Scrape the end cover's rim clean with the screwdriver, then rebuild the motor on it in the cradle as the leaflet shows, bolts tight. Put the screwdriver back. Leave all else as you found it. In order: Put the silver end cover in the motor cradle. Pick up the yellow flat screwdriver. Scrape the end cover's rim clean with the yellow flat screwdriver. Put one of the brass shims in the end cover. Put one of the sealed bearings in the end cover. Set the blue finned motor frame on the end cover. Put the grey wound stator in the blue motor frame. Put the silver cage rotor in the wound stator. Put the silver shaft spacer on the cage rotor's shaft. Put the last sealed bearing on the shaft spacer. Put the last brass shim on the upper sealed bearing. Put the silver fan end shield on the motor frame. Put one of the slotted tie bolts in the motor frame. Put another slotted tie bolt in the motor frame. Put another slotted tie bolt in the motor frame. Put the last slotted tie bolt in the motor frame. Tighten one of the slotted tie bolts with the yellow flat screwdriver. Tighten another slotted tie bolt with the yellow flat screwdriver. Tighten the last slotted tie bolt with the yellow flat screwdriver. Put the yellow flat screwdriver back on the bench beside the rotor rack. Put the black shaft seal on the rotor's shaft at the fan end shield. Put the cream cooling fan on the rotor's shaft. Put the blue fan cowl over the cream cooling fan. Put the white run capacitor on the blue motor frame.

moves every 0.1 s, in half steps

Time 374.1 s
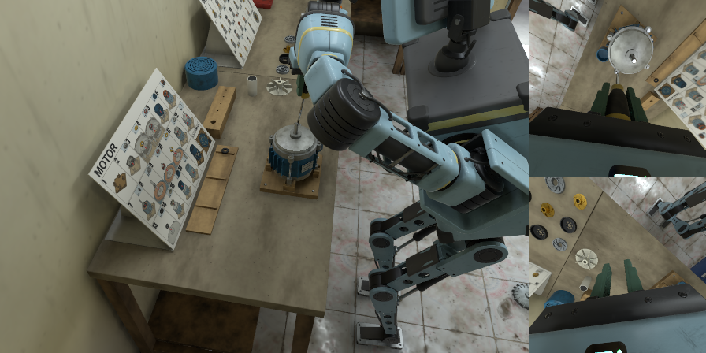C548 R550673556500600500565500424024e612637597 L529659476493599512402495482029e536609392

L512504502e501498502
L512504502
L513504501
L513504501
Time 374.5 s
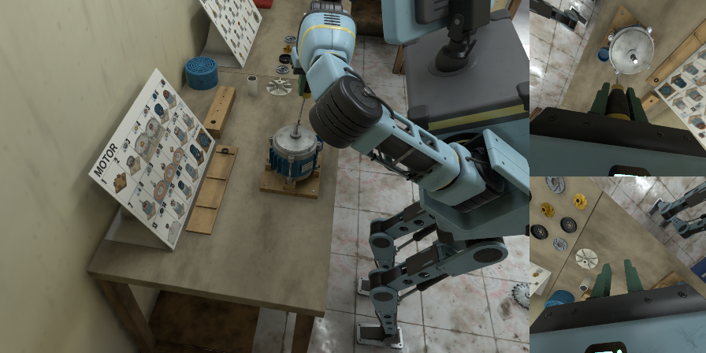C548 R550673556500600500565500424024e612636597 L530659476492599512402494481029e536608392

L512504502
L512504502499504492500
L498504501500510496500
L488502498500518500500
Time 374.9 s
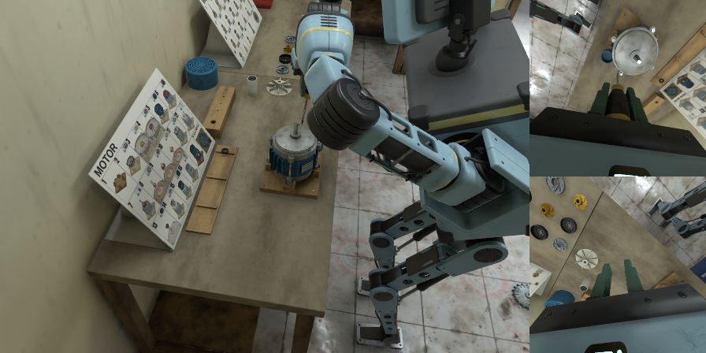C548 R550673556500600500565500424024e612636597 L531660476497599512401498487029e535609392

L486502497500522500500
L488500498500524500500
L488500498501522502500
L489502500501522502500
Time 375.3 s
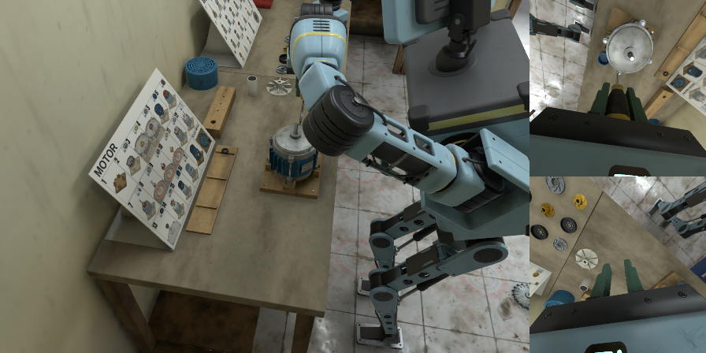C548 R550672556500600500565500424024e612636597 L528660476499599513400498505029e534613392

L491502499501522502500
L494502500499522503500e501500502
L494502500499522503500
L494502500499522503500
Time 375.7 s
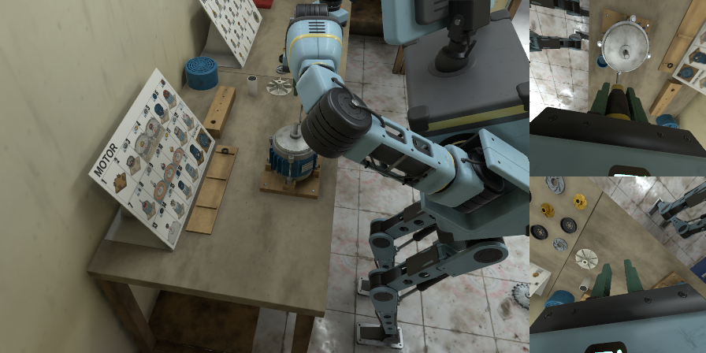C548 R550673556500600500565500424024e612637597 L527660476501599512402498522029e533614392

L494502500501522502500
L494502502500524500500
L493502505496524501500
L496502510493526503500
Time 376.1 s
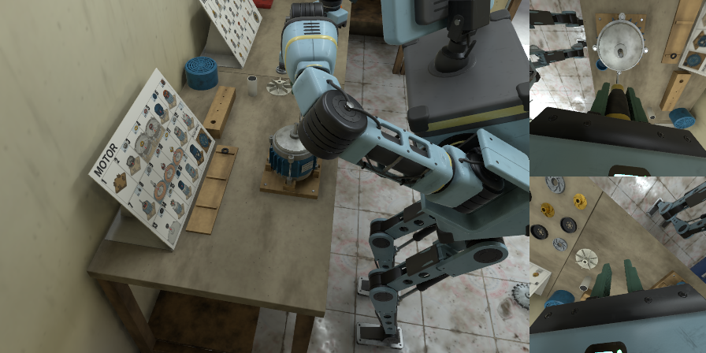C548 R550672556500600500565500424024e612637597 L526660476503599511408499540029e532616394

L495502515489534504500
L497502519486544508500
L497504519487554510500e508494546
L499504518487564510500
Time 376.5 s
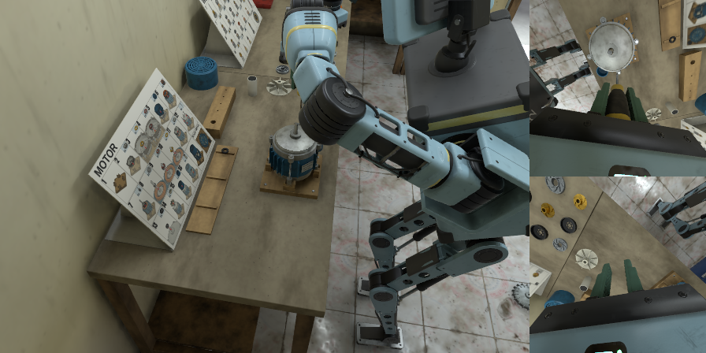C548 R550673556500600500565500424024e612637597 L526659480501600500429501570029e532616403

L499504513492574507500
L497506508498580505500
L495506504501582502500e493514499
L495506504501582502500
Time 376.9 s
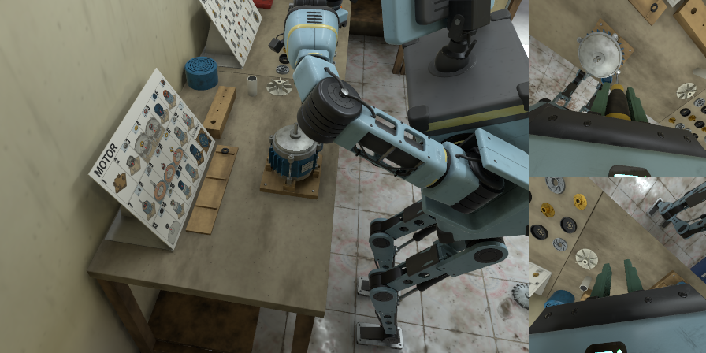C548 R550672556500600500565500424024e612637597 L526659481498600499481501598029e532619407

L497508503501582502500
L498508505501582502500e493516499
L498508505501582502500e494516500
L500506504501584502500e494516500
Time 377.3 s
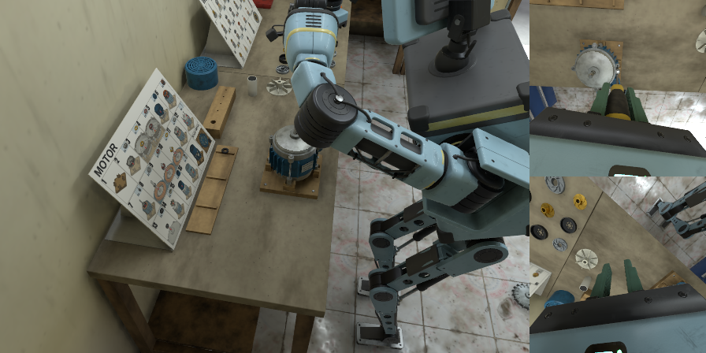C548 R550673556500600500565500424024e612637597 L526659482497600501542500591029e530622407

L500506504501584502500
L500506504501576502500
L499506503499546503500
L498506501499516503500
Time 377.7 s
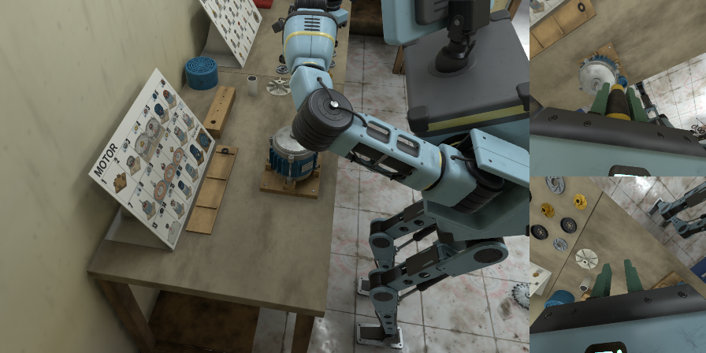C548 R550672556500600500565500424024e612637597 L526659482498600502577500564029e529625407

hold
L497506499501500502500
hold
hold
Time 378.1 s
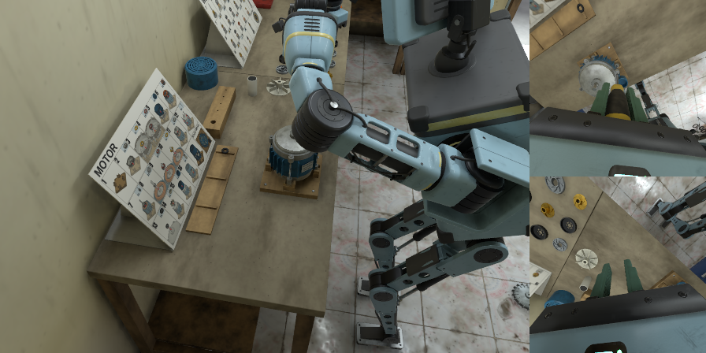C548 R550672556500600500565500424024e612637597 L526659482498600503578500563029e529625407

L497494499
L497484499e506482500
L498476501e510474498
L500478500501494502500e511472500
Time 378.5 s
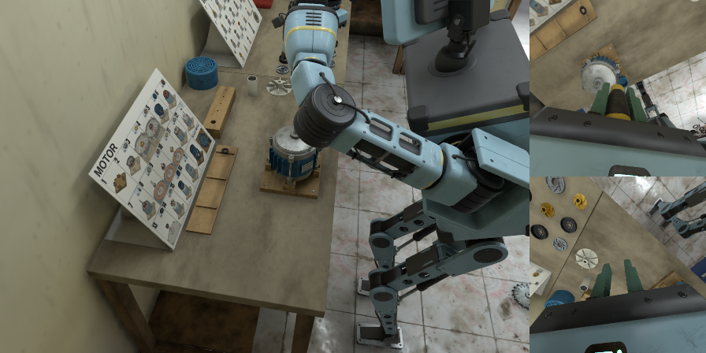C548 R550672556500600500565500424024e612637597 L525656482497600502577501564029e530622407

L500488500500458500500e514466499
L500496500500418500500e515466500
L500500500500398500500
L502502499500392500500e512478504
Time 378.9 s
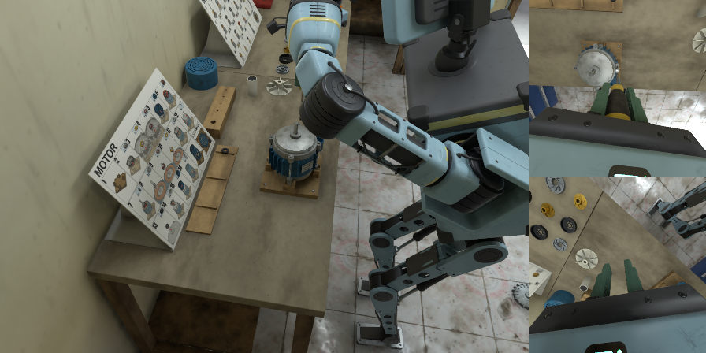C548 R550673556500600500565500424024e612637597 L526655482496600500526501597029e533616407

L502502499500390500500
L502500499500390500500e512480504
L502500499500392500500e515476505
L502500499500392500500
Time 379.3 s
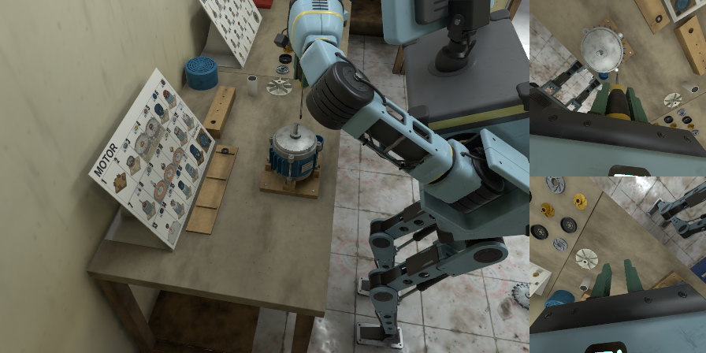C548 R550672556500600500565500424024e612637597 L526655483497600497446501584029e536611408

L502500499500392500500
L502500499502394499500
L502502499502394499500
L502502499499392498500e515478500
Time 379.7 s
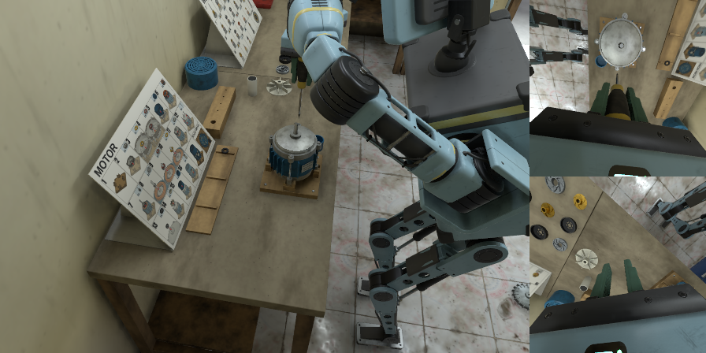C548 R550673556500600500565500424024e612637597 L526656483500600497402501518029e538609408

L503502501499390498500
L503500501500390500500e518476501
L501502502500390500500
L501500502500390500500e521474498
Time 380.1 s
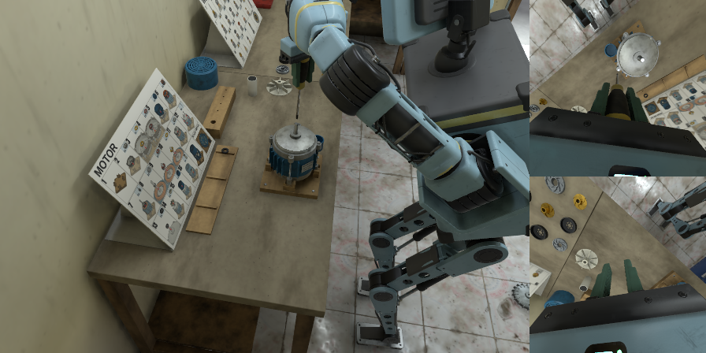C548 R550673556500600500565500424024e612637597 L526656483503600498421501438029e542603409

L501500502500390500500
L503502501500392500500e523472499
L503502501500392500500
L500500500500390500500e529470501
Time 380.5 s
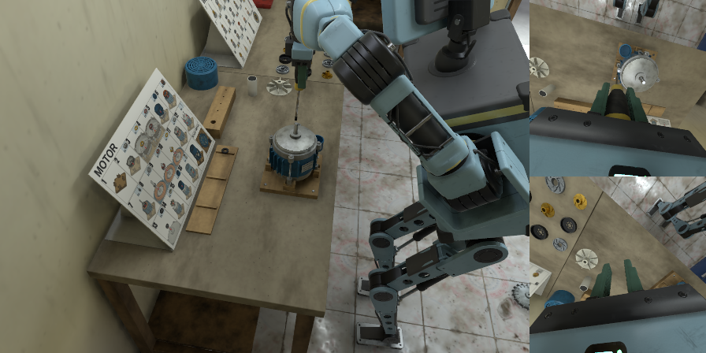C548 R550673556500600500565500424024e612637597 L526657483504600501493501400029e547597409

L500500500500394500500
L501500502500398500500e512488497
L501502502500400500500e504496494
L500502500500402500500e504496494
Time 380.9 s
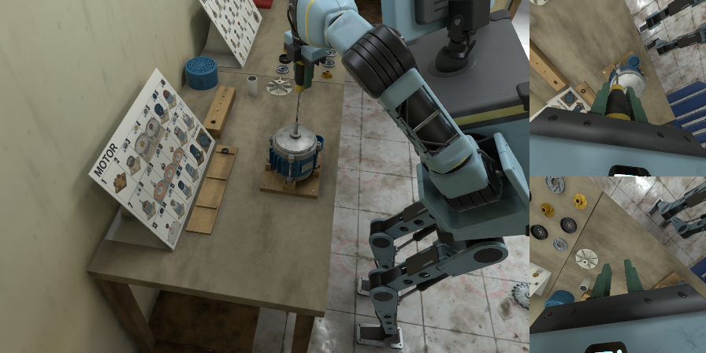C548 R550673556500600500565500424024e612637597 L526657483502600503565501424029e550594409

L500500500500404500500e502496495
L500500500500408500500e490506491
L500506500500430500500e484512491
L500518500500466500500
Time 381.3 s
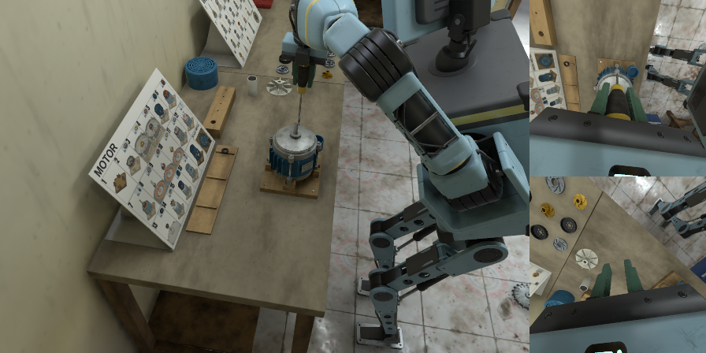C548 R550672556500600500565500424024e612637597 L526658483500600504596501473029e549595407

L502518499500518500500
L504512499500574500500
L505512496500608500500e466536490
L502512495499618498500e468536491
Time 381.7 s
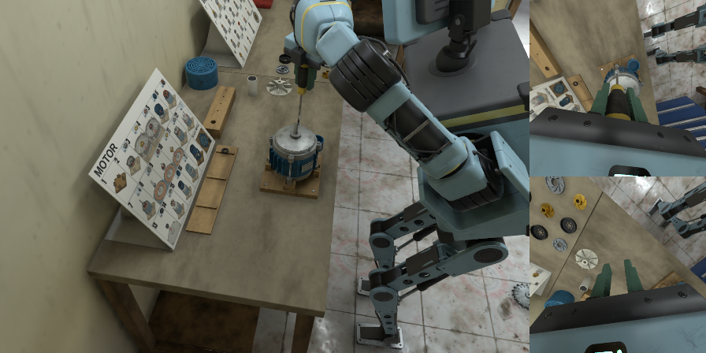C548 R550673556500600500565500424024e612637597 L527658482501600503567501425029e544599406

L502512495499618498500e467540494
L501514493500620500500e470538495
L500512494500620500500e473536498
L497512493499620498500e475536501
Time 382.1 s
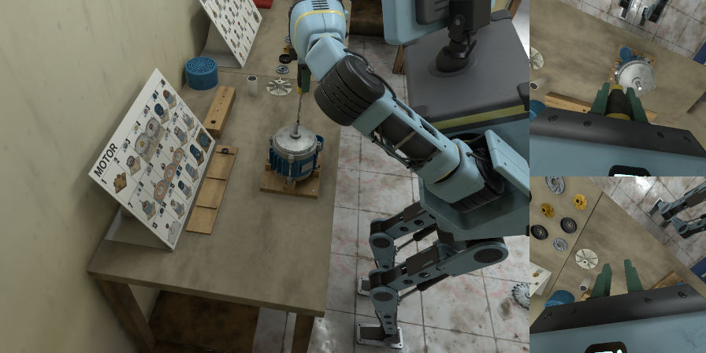C548 R550672556500600500565500424024e612637597 L528658482503600500484501401029e539606405

L495512493499620498500e477536501
L496512495499618498500e479534502
L494512496500618500500e482532503
L495512498500620500500e482534503
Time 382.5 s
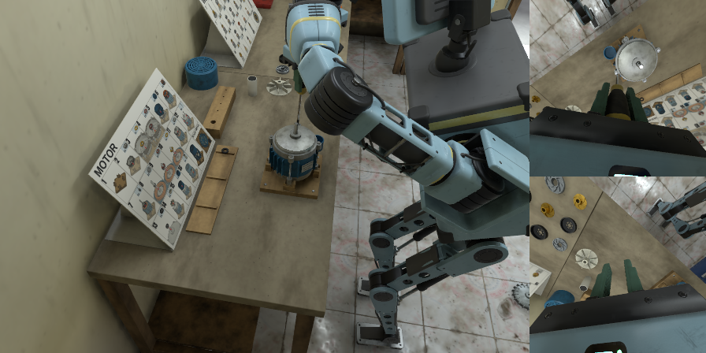C548 R550673556500600500565500424024e612637597 L527658480501600498413500450029e535612405

L493514499499620498500e484532502
L494514500499620498500e485530506
L494514502501620497500e484532504
L495514504499620498500e486532503
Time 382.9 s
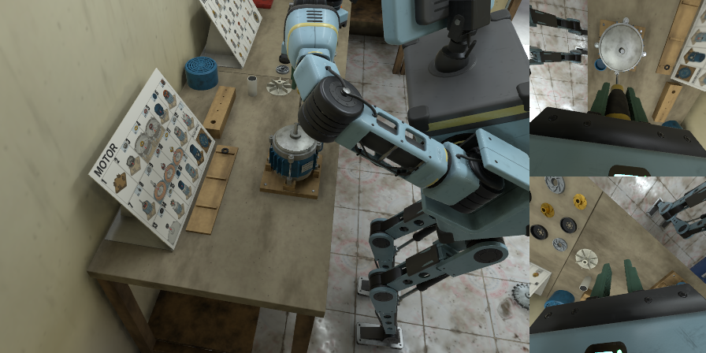C548 R550673556500600500565500424024e612637597 L526659480498600497407500536029e532618406

L495512504499620498500e488528507
L495512504499620498500e489526504
L498512505499620498500e490524502
L500512506497622497500e491524506
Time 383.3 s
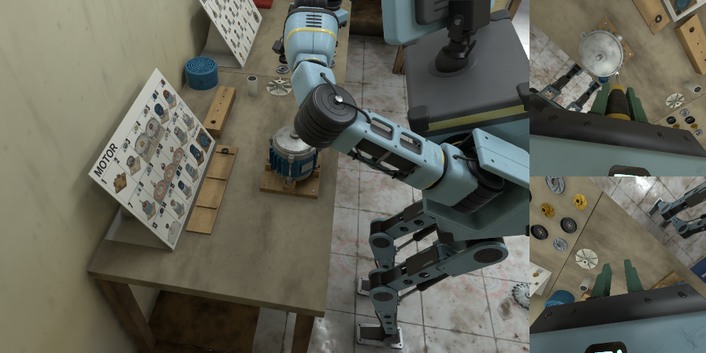C548 R550672556500600500565500424024e612637597 L525659481496600499468499595029e530622407

L502512506497622497500e491524506
L502512506497622497500e491528504
L504512505497624497500e491530504
L506512504497624497500e491528506
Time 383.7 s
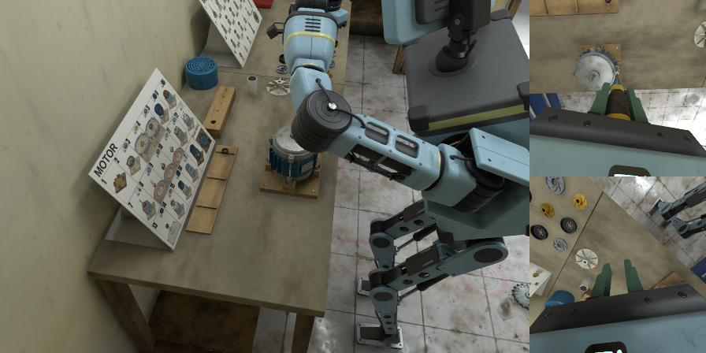C548 R550673556500600500565500424024e612637597 L525659482496600502552500585029e529626408

L505512502497598499500e494518502
L504510499497552499500e496512501
Le497510503
hold
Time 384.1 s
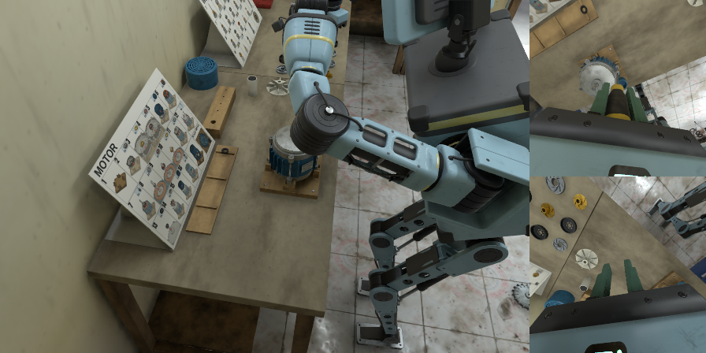C548 R550672556500600500565500424024e612637597 L525659482496600503575501566029e528628408

hold
R500500500500500500526 L501508497497496497500e504488499
R497502497497498499500 L501506497497484497500e509472494
R488504486491488499500 L501496497497486499500
